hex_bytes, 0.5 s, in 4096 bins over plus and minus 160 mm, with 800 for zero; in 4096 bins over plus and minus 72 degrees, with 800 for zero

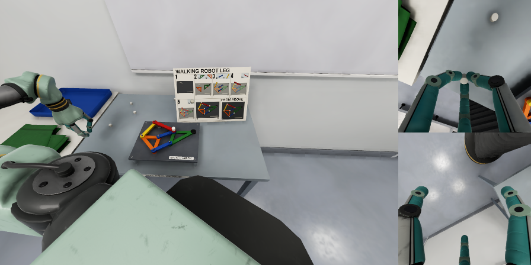R 451 233 61, 0 100 0, -39 0 92, 142, tips 0 -82 147, 71 41 147, -71 41 147. L -529 472 403, 0 100 0, 48 0 88, 11, tips 0 12 146, 12 -7 146, -12 -7 146. Base. Head 33 50. Camera 582, 0 76 65, 100 0 0

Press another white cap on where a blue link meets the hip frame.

800800800800800800000800800800800800800800800800223B717CF800800800FFF800800800800800800800800800800800800800800
